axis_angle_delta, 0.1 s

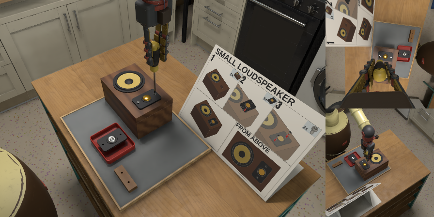R 623 -159 296, -1 0 -100, -100 8 1, 30. Camera 120 -608 803, 52 43 -74, 64 -77 0

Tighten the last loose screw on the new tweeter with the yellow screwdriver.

position: -0.2 0.1 -0.2; rotation: -0.01 -0.01 -1.00 30.0; gripper: 2.1
